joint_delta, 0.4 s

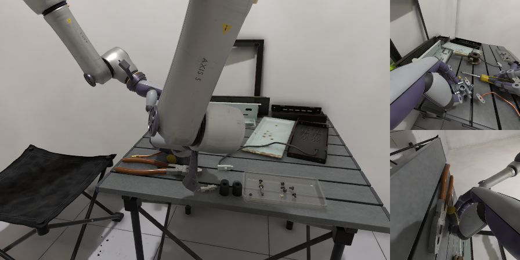R joints 19 88 98 -78 -46 -69, 523 -68 15, 63 35 -69, -33 93 17, 30, tips 13 29 136, 25 74 137, 6 76 137, -11 28 78. L joints 17 95 61 -112 -35 83, 602 63 23, -30 -55 -78, -88 48 0, 31, tips 17 -29 136, 24 -73 137, 6 -78 137, -11 -28 70. Camera 145 -487 320, 66 63 -40, 69 -72 -1

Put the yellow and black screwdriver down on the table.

R499502499503504499515t505491501i502512500m500505500r500502510 L501506496500502498485t498479494i501504499m499515495r500500500
